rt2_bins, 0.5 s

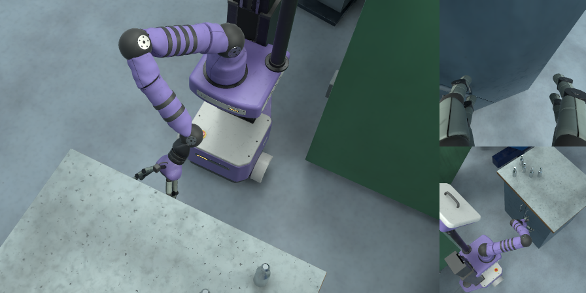R 583 -10 749, 65 -24 -72, -34 -94 0, 126, tips 19 -75 146, 18 74 146, -18 74 147, -18 -74 147. Camera 1193 467 2508, -44 -18 -88, -45 89 4

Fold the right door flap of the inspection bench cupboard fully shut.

0 74 129 151 134 142 135 0 128 128 128 128 128 128 128 128 128 128 128 128
